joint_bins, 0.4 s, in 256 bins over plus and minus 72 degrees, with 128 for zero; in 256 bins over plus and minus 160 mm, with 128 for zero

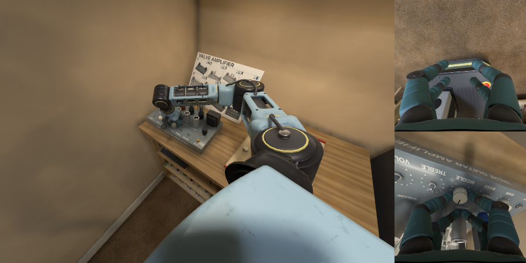R joints 68 56 -78 98 59 -89 13, 522 -333 894, 17 -28 -94, 88 48 2, 23, tips 18 -19 130, 19 20 131, -19 8 128, -19 -7 128. L joints -1 30 -87 42 -152 13 50, 51 316 418, -10 0 -99, 98 -17 -10, 40, tips 19 28 131, 19 -28 131, -19 -28 131, -19 27 131. Torso joints 703. Base. Head -47 50. Camera 104 -57 1398, 44 -47 -77, -73 -68 0

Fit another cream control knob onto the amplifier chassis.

128 128 128 129 128 127 128 81 129 124 129 128 131 128 128 139 131 128 116 131 128 128 128 128 128 128 128 91 128 128 128 128 128 128 128 128 128 128 128 128 128 128 128 128 128 128
